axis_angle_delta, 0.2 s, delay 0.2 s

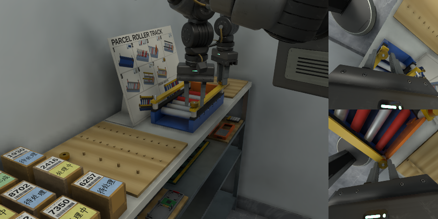R 454 -90 923, 1 0 -100, 94 -35 1, 24. L 377 169 924, 1 0 -100, 79 61 0, 36. Camera -162 825 1247, 66 -64 -38, -70 -72 0

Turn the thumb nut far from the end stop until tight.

right position: 0.0 0.1 -0.1; rotation: 0.00 0.00 -1.00 45.4; gripper: 3.6
left position: 0.0 0.1 0.0; rotation: -0.01 0.03 1.00 6.5; gripper: 1.3
